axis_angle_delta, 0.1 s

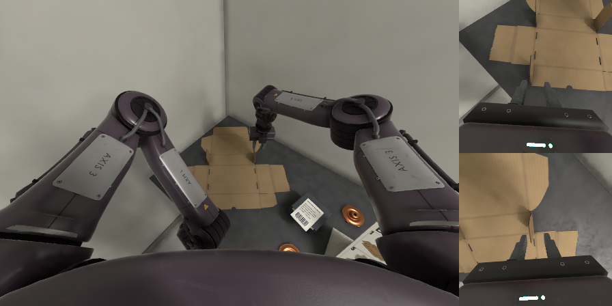R 619 -143 116, 0 -1 -100, 2 -100 1, 35. L 327 99 100, 59 1 -81, 2 -100 0, 35. Base. Head 0 53. Camera 133 5 712, 60 0 -80, 0 -100 0

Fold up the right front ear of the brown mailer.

right position: -3.7 -4.3 -0.1; rotation: 0.69 0.00 0.73 0.6; gripper: 0.0
left position: 1.2 -3.5 -0.1; rotation: 0.03 1.00 0.09 4.8; gripper: 0.0
base: 0.0 0.0 0.0
